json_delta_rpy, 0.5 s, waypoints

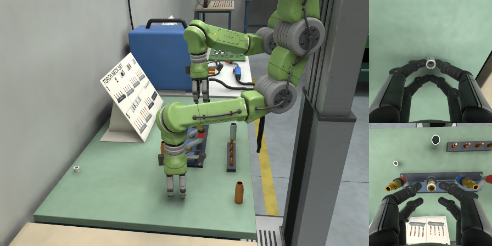R 329 -71 172, -7 0 -100, 0 100 0, 33, tips 18 -25 146, 18 25 146, -18 24 146, -18 -24 146. L 373 324 21, 0 0 -100, -17 99 0, 13, tips 18 15 146, 18 -14 146, -18 -7 145, -18 4 146. Base. Camera 230 1089 652, 13 -88 -45, -99 -13 -3

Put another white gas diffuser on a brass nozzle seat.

{"right": {"position": {"x": -7.5, "y": -14.9, "z": 32.0}, "rotation": {"roll": -0.6, "pitch": -0.8, "yaw": -7.1}, "grip": 0.27, "thumb": {"thumb_x": 0.0, "thumb_y": -0.4, "thumb_z": -0.1}, "index": {"index_x": 0.0, "index_y": -0.1, "index_z": 0.1}, "middle": {"middle_x": 0.0, "middle_y": 0.1, "middle_z": -0.1}, "ring": {"ring_x": 0.0, "ring_y": 0.6, "ring_z": -0.1}}, "left": {"position": {"x": -0.7, "y": -3.1, "z": 39.0}, "grip": 0.00, "thumb": {"thumb_x": 0.0, "thumb_y": -11.9, "thumb_z": -4.8}, "index": {"index_x": 0.0, "index_y": 16.5, "index_z": -6.5}, "middle": {"middle_x": 0.0, "middle_y": 14.8, "middle_z": -7.1}, "ring": {"ring_x": 0.0, "ring_y": -14.6, "ring_z": -7.1}}, "base": {"forward": 0.2, "left": 0.1, "turn_left": 0.0}}
